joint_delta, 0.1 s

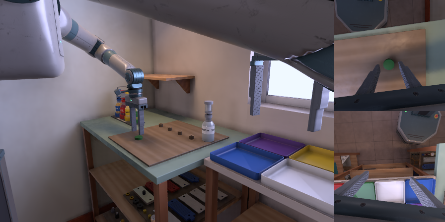R joints 55 51 -47 114 -105 111 -128, 541 -325 252, 0 0 -100, 0 100 0, 128. L joints 71 61 -110 124 59 -67 84, 414 324 53, 0 1 -100, -21 98 1, 59. Torso joints 834. Base. Camera 133 -619 374, 41 88 -23, 90 -43 -3

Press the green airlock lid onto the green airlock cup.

B500500500
